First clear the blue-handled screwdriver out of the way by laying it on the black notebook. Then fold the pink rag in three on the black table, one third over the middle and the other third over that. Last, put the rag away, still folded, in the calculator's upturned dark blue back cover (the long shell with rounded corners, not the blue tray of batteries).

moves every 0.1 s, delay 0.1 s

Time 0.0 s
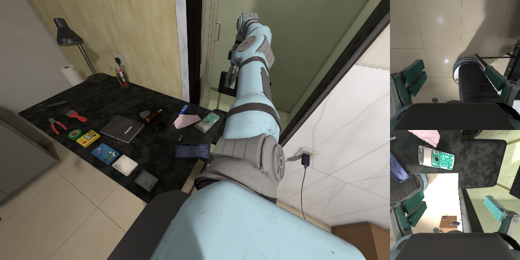C549 R549587407500600500549500587120e540537348 L359610249500600501549499587120e408571222

hold
R501500499
R503502498499501500500
R507507495498503499500
R511512492497505498500e512503497
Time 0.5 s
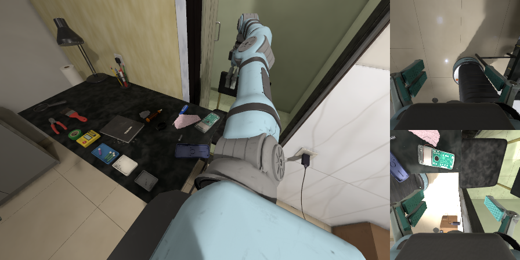C549 R550588406500600499550501586120e541537348 L359610249500600501549499587120e408571222

R514516490496506498500e517506497
R513520490496506497500e518509496
R510524490497506496500e518513496
R504527493498506496500e517518496
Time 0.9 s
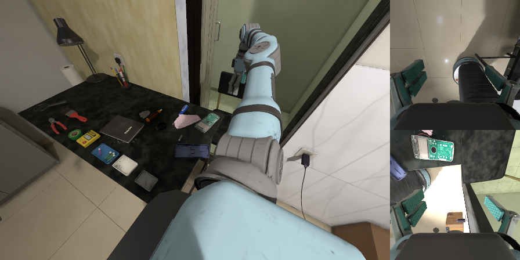C549 R555596402503600494558503582120e547540347 L359610249500600501549499587120e408571222

R496530497501506496500e514523498
R485531504504510494500e510530498 Le500499500
R473532511510518493500e503537499 Le499500500
R461528518516525494500e493541501
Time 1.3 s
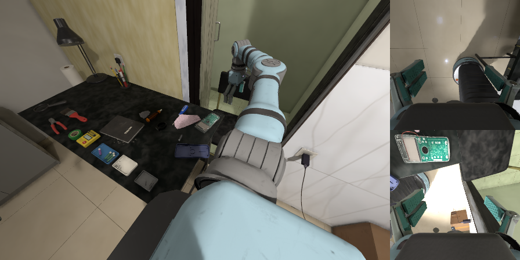C549 R551609402510599496569496572120e553550345 L358610249500600501549499587120e408571222

R450520524521529498500
R439510528526532502500
R431499528529532506500
R427491525530530510500
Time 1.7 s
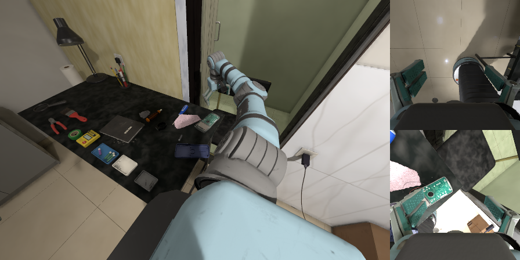C549 R528616412517596522593477530120e547568346 L359610249500600501549499587120e408571221

R427487519530528512500
R433488510527524512500
R440489502523520512500
R450489496519517512500
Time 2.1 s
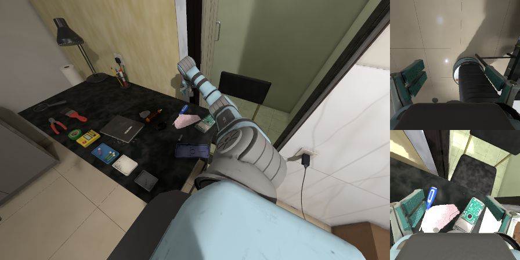C549 R498610419517583553598491482120e527582345 L359610249500600501549499587120e409571222

R459488494516514511500
R467487493513511509500
R476490494509508507500
R486495496506504504500
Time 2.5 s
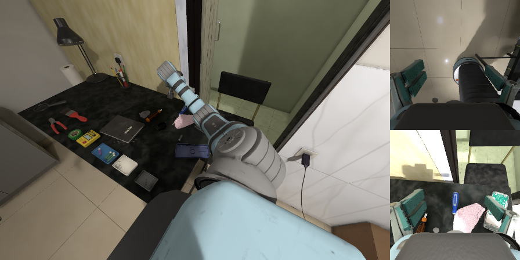C549 R481604417517573566592512463120e512588341 L359610249500600501549499587120e409571222

R495499498
R500501499500500500500
hold
hold
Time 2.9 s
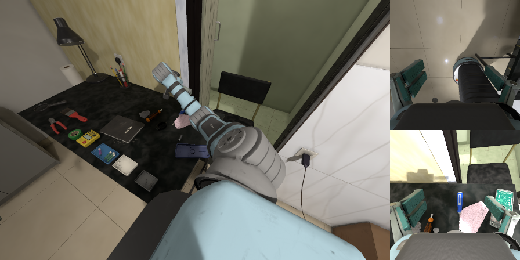C549 R478603416517571568591516461120e508589340 L359610249500600501549499587120e408571222

hold
R500504500e500504500 L500503499e500504500
R500511500e500511500 L500510499e500511500
R500519500e500519500 L500519500e500519500
R500524500e501523499 L500524500e500523500
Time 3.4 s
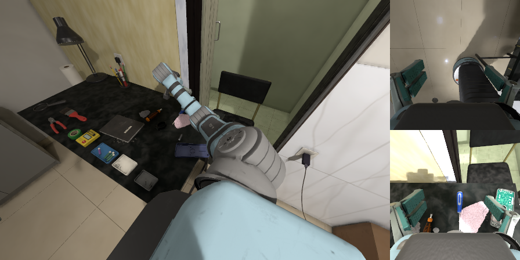C549 R478604416517571568591516461120e508589340 L359610249500600501549499587120e408571222

R500527500e502524499 L500527500e501525500
R500523500e501522499 L500523500e500522500
R500521499e500522500 L501522500e500521500
R501520499e500521500 L501520500e500521500
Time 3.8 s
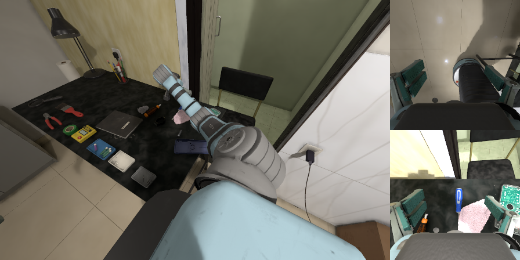C549 R479605416517571568591516461120e509590340 L359612249500600501549499587120e409572221

R501516500e500519501 L500516500e499518500
R500508500e499512501 Le499511500
L500501499
hold
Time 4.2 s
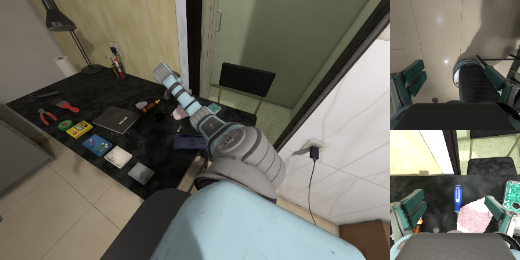C549 R479604416517571568591515461120e509589340 L359610249500600501549499587120e409571221

hold
hold
R501510503500501500460
R501521506500502500460
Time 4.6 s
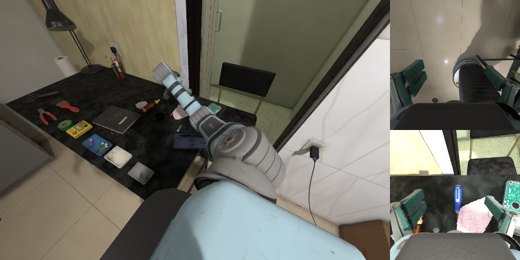C549 R478603416517571568591516461120e508589340 L359610249500600501549499587120e408571222

R501525507500502500460
R500524506501502500460
R501524506501502500460
R501524505500501500464 L500500500
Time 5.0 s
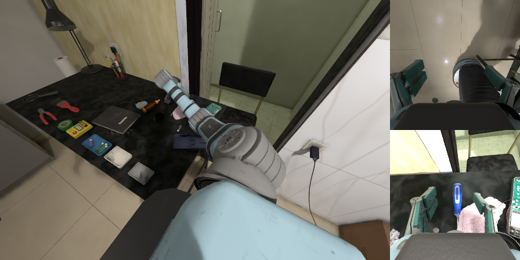C549 R479613419520571568589515458080e507591339 L359610249500600501549499587120e408571221

R501521503
R500516500
R500513499
R500511499
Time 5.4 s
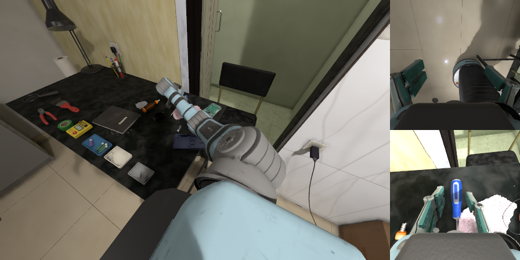C549 R479622421521571567589515457044e506593337 L359610249500600501549499587120e408571221

R500508499
R500504500
R500502500
hold
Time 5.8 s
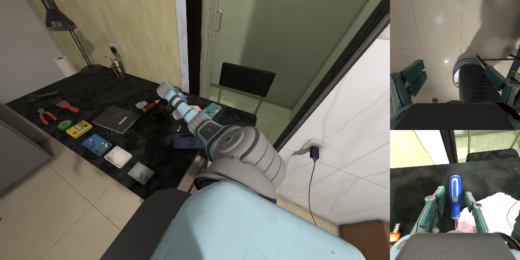C549 R479625421521571567589515457044e507594337 L359610249500600501549499587120e408571222

R500500500500500500460
R500499500501500500460
R500499500501500500460
R501500500500500500467
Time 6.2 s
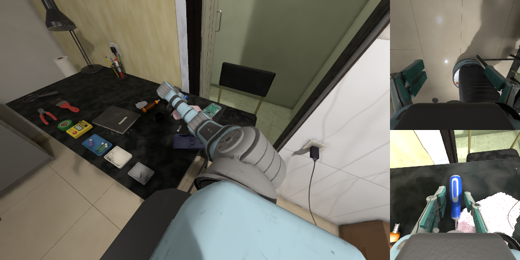C549 R479626421521570568589515457034e507594336 L359610249500600501549499587120e408571222

hold
hold
R499500500
R495498502
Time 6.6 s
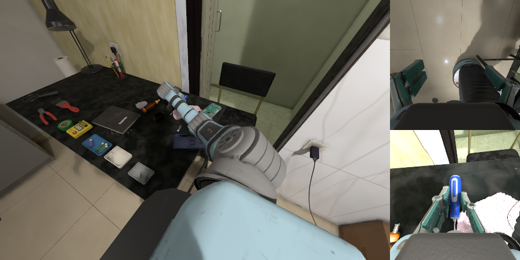C549 R479625421521570568589515457024e507594337 L359610249500600501549499587120e408571222

R489494505
R486486506
R484478507
R485471506
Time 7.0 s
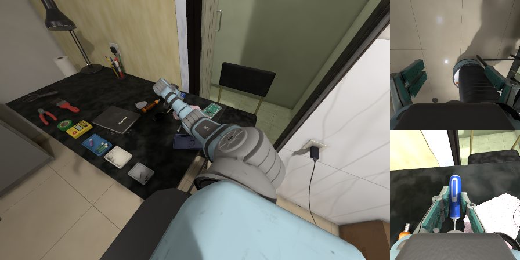C549 R475621423521571568589515457024e501591337 L359610249500600501549499587120e408571221

R488469505
R493480503
hold
hold
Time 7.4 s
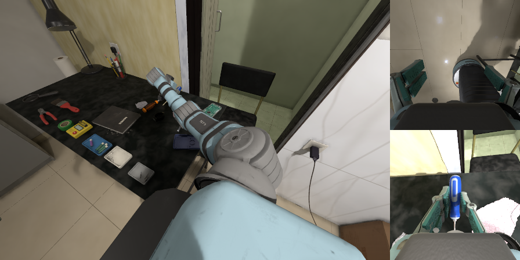C549 R470612425521571568589515457024e495583339 L359610249500600501549499587120e409571222

hold
R483497492500494501500
R465495484500487502500
R457495480500484502500
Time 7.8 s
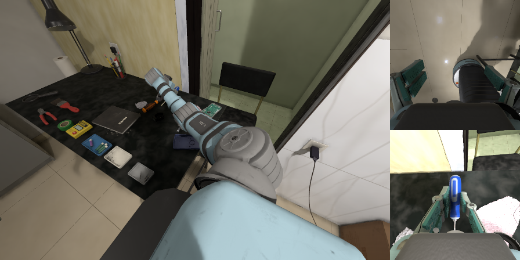C549 R465611422516571569591516463024e494584338 L358610249500600501549499587120e408571221

R456498480500483502500
R456500480500483502500
R456500480500483502500
R456500479500483502500
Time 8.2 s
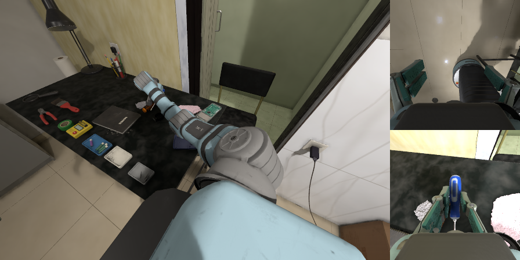C549 R447610414497571571597518485024e491588334 L359610249500600501549499587120e408571222

R455500478500482502500
R455501479500482502500
R456502480499483503500
R457502479499483503500
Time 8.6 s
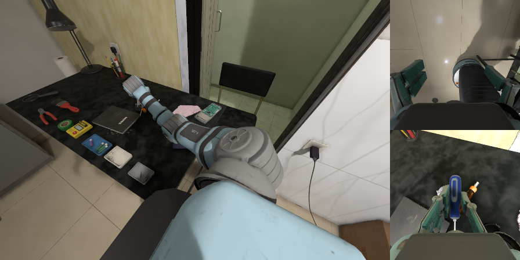C549 R428611405478571567597520510024e485589329 L359610249500600501549499587120e409571222

R456503478500483502500
R456504479500483502500
R456505479500483503500
R458508479500483503500
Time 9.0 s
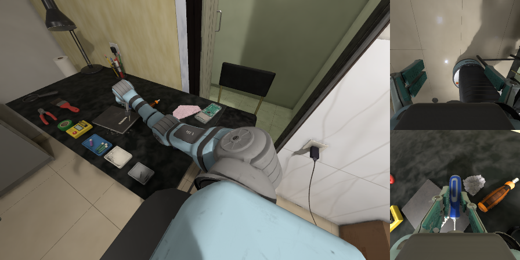C549 R409613396461570559592523533024e478587325 L359610249500600501549499587120e409571222

R461511480500484503500
R469513484500489502500
R481514490
R490513494
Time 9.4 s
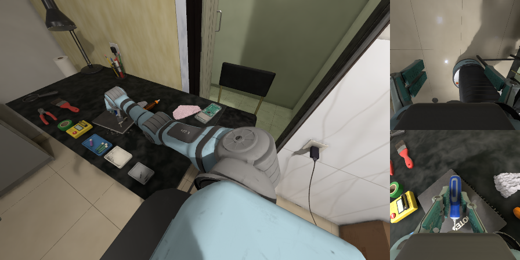C549 R395618388449569551583525549024e472581323 L359610249500600501549499587120e409571222

R497510498
R500506499
R500504500500500500516
R500502500
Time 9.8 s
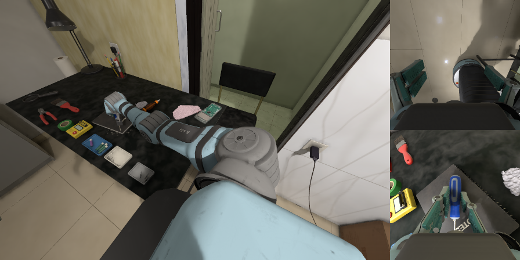C549 R393622387449569551583525549024e470579322 L359610249500600501549499587120e408571222

hold
hold
R500499500
R500493500
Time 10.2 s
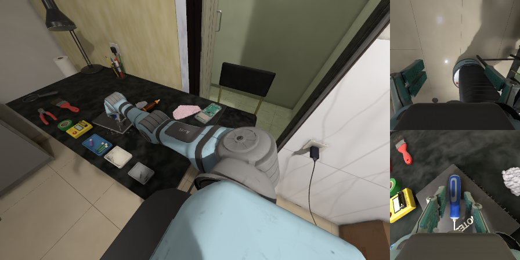C549 R393622388449569551583525549040e470579322 L359610249500600501549499587120e408571222

R500485499
R503478499
R505475500
R504484500
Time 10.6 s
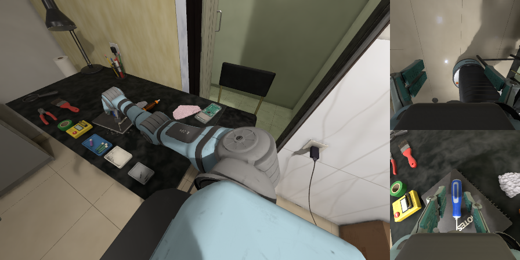C549 R394615387449569551583525549040e471580322 L359610249500600501549499587120e409571222

R501495500
R500500501
hold
R500499500
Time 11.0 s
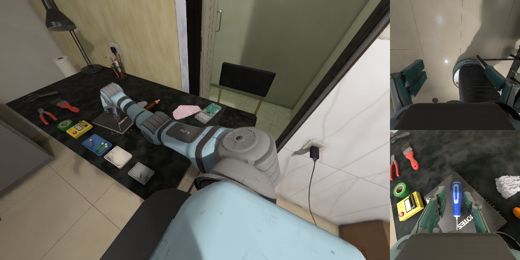C549 R394613387449569551583525549040e471581322 L359610249500600501549499587120e409571222

R501495500e501497501 L501496500e500497500
R501490500e501491501 L500490500e500491500
R500484500e501484501 L500483500e500483500
R500478499e500480501 L500478499e500479500
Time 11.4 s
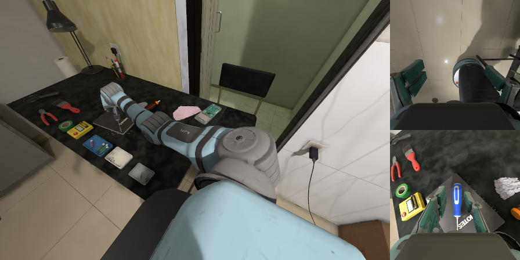C549 R394612387449569551583525549040e471581322 L359610249500600501549499587120e409572222

R500474499e500478501 L501475499e500477500
R501476500e500478501 L501476500e500478500
R500479500e501479501 L500479500e500479500
R500480500e501480500 L500481500e500480500
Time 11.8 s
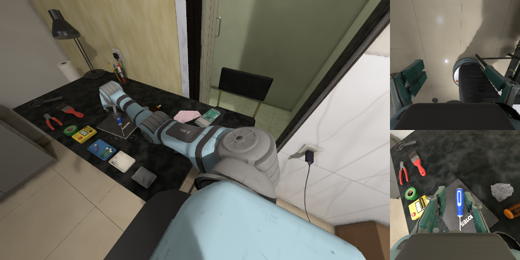C549 R394611387449569551583525549040e471581322 L359608249500600501549499587120e408571222

R500480500e501480500 L500481500e500480500
R500480500e501480500 L500480500e500480500
R500480500e501480501 L500480500e500480500
R501482500e501481500 L501482500e500482500
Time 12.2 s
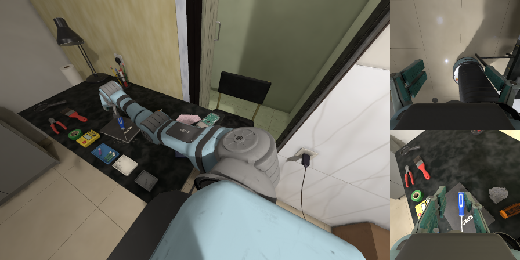C549 R394611387449569551583525549040e471581322 L358608249500600501549499587120e408571222

R500479500e501479500 L501479500e500480500
R500479500e500479500 L500479500e500479500
R500481499e500480500 L500481499e500480500
R500484499e501481500 L500485499e501483499
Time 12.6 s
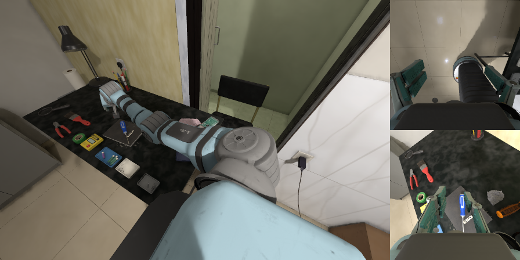C549 R394611387449569551583525549040e471581322 L359608249500600501549499587120e408571222

R500490500e501485500 L500490500e501488499
hold
hold
hold
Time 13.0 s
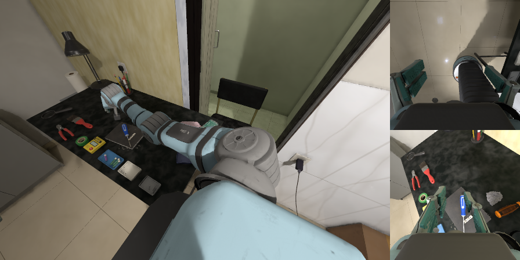C549 R394613387449569551583525549040e471581322 L359611249500600501549499587120e408571222

hold
hold
R522507500496499496504
R544515501492498492509
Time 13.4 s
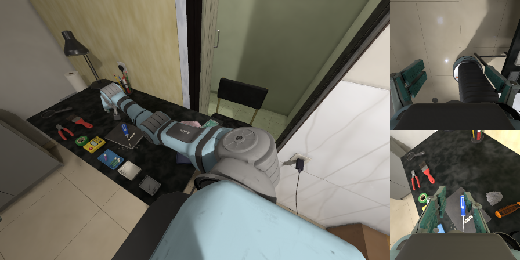C549 R395613387449570550583525549041e471581322 L359610249500600501549499587120e409571222

R552520502490498490500
R553521503490498490504
R552521503490498489500
R553522501489498489504
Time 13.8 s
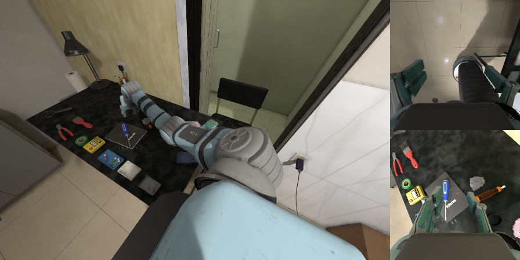C549 R417621388458582539585520549054e483590327 L358610249500600501549499587120e408571221

R552521500489498489500
R551521501490498488504
R551521501490499489500
R552522501490499489504
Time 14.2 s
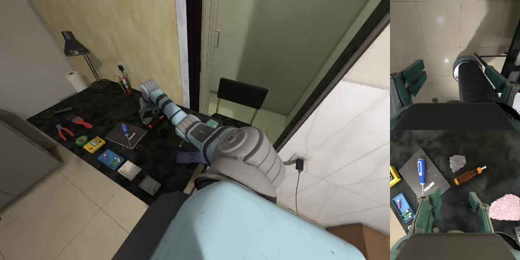C549 R439630389471592526586514549062e496593333 L359610249500600501549499587120e408571222

R553523501490498488500
R552524501489498488504
R549527501489498489500
R543527500491499490500
